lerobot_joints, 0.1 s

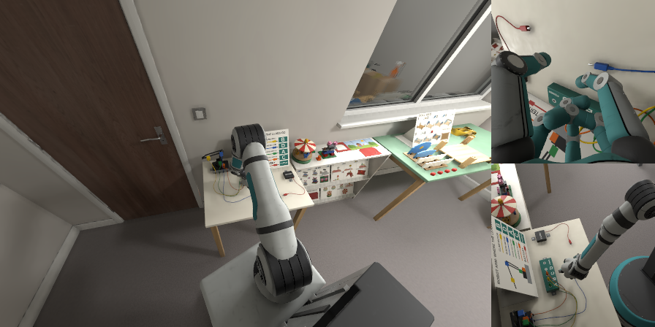R joints 15 57 97 -54 39 10, 548 -266 85, -11 -50 -86, 91 29 -29, 53, tips 0 -61 146, 19 -6 147, -12 -18 91, -12 16 147, 14 5 119. Torso joints 737. Base. Camera 13 144 965, 60 -37 -71, -52 -86 0
{"j1.pos": 15.3, "j2.pos": 56.6, "j3.pos": 96.5, "j4.pos": -54.3, "j5.pos": 38.9, "j6.pos": 9.7, "grip.pos": 33, "thumb_x.pos": 0.0, "thumb_y.pos": -61.0, "thumb_z.pos": 146.5, "index_x.pos": 18.9, "index_y.pos": -6.2, "index_z.pos": 146.9, "middle_x.pos": -12.4, "middle_y.pos": -17.7, "middle_z.pos": 91.5, "ring_x.pos": -12.0, "ring_y.pos": 16.4, "ring_z.pos": 146.8, "little_x.pos": 13.6, "little_y.pos": 4.8, "little_z.pos": 118.5, "t1.pos": 736.6, "forward.pos": 0.0, "left.pos": 0.0, "turn_left.pos": 0.0}

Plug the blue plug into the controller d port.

{"j1.pos": 11.7, "j2.pos": 59.8, "j3.pos": 95.2, "j4.pos": -59.6, "j5.pos": 45.2, "j6.pos": 13.0, "grip.pos": 33, "thumb_x.pos": 0.0, "thumb_y.pos": -61.1, "thumb_z.pos": 146.4, "index_x.pos": 19.4, "index_y.pos": -6.6, "index_z.pos": 146.5, "middle_x.pos": -12.0, "middle_y.pos": -16.6, "middle_z.pos": 93.7, "ring_x.pos": -11.9, "ring_y.pos": 16.3, "ring_z.pos": 146.9, "little_x.pos": 15.9, "little_y.pos": 5.6, "little_z.pos": 115.2, "t1.pos": 736.6, "forward.pos": 0.0, "left.pos": 0.0, "turn_left.pos": 0.0}
